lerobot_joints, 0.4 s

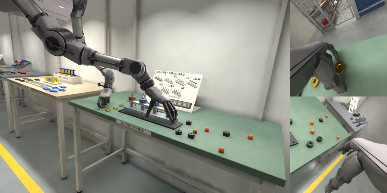R joints 32 -16 47 157 44 -164, 623 8 984, 0 0 -100, 100 0 0, 96, tips 15 -12 123, 26 105 124, 5 106 125, -16 106 122, -40 102 103. L joints -34 33 92 77 -58 -103, 130 360 863, 0 0 -100, -18 98 0, 28, tips 16 -16 108, 24 -76 110, 5 -44 75, -11 -40 66, -27 -38 60. Torso joints 717. Base. Camera 756 -685 1235, -28 93 -23, 95 30 5
{"right_j1.pos": 31.7, "right_j2.pos": -15.7, "right_j3.pos": 46.7, "right_j4.pos": 157.0, "right_j5.pos": 43.5, "right_j6.pos": -164.4, "right_grip.pos": 100, "right_thumb_x.pos": 15.0, "right_thumb_y.pos": -12.0, "right_thumb_z.pos": 123.1, "right_index_x.pos": 25.9, "right_index_y.pos": 105.4, "right_index_z.pos": 124.4, "right_middle_x.pos": 5.0, "right_middle_y.pos": 106.2, "right_middle_z.pos": 125.3, "right_ring_x.pos": -16.1, "right_ring_y.pos": 106.2, "right_ring_z.pos": 121.7, "right_little_x.pos": -39.7, "right_little_y.pos": 102.0, "right_little_z.pos": 103.2, "left_j1.pos": -34.1, "left_j2.pos": 32.8, "left_j3.pos": 91.7, "left_j4.pos": 76.5, "left_j5.pos": -58.0, "left_j6.pos": -103.3, "left_grip.pos": 29, "left_thumb_x.pos": 15.6, "left_thumb_y.pos": -16.5, "left_thumb_z.pos": 108.4, "left_index_x.pos": 23.5, "left_index_y.pos": -75.8, "left_index_z.pos": 109.6, "left_middle_x.pos": 5.0, "left_middle_y.pos": -43.7, "left_middle_z.pos": 74.6, "left_ring_x.pos": -11.3, "left_ring_y.pos": -40.4, "left_ring_z.pos": 66.1, "left_little_x.pos": -27.0, "left_little_y.pos": -37.6, "left_little_z.pos": 60.0, "t1.pos": 717.1, "forward.pos": 0.0, "left.pos": 0.0, "turn_left.pos": 0.0}

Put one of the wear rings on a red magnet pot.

{"right_j1.pos": 31.6, "right_j2.pos": -15.6, "right_j3.pos": 46.8, "right_j4.pos": 157.1, "right_j5.pos": 43.6, "right_j6.pos": -164.5, "right_grip.pos": 100, "right_thumb_x.pos": 15.0, "right_thumb_y.pos": -11.9, "right_thumb_z.pos": 123.1, "right_index_x.pos": 25.9, "right_index_y.pos": 105.4, "right_index_z.pos": 124.4, "right_middle_x.pos": 5.0, "right_middle_y.pos": 106.2, "right_middle_z.pos": 125.3, "right_ring_x.pos": -16.1, "right_ring_y.pos": 106.2, "right_ring_z.pos": 121.8, "right_little_x.pos": -39.7, "right_little_y.pos": 102.0, "right_little_z.pos": 103.2, "left_j1.pos": -32.9, "left_j2.pos": 31.7, "left_j3.pos": 89.8, "left_j4.pos": 75.9, "left_j5.pos": -58.4, "left_j6.pos": -104.5, "left_grip.pos": 18, "left_thumb_x.pos": 15.6, "left_thumb_y.pos": -23.5, "left_thumb_z.pos": 108.4, "left_index_x.pos": 23.1, "left_index_y.pos": -66.7, "left_index_z.pos": 109.1, "left_middle_x.pos": 5.0, "left_middle_y.pos": -43.7, "left_middle_z.pos": 74.7, "left_ring_x.pos": -11.3, "left_ring_y.pos": -40.5, "left_ring_z.pos": 66.2, "left_little_x.pos": -27.0, "left_little_y.pos": -38.4, "left_little_z.pos": 59.5, "t1.pos": 717.0, "forward.pos": 0.0, "left.pos": 0.1, "turn_left.pos": 0.0}
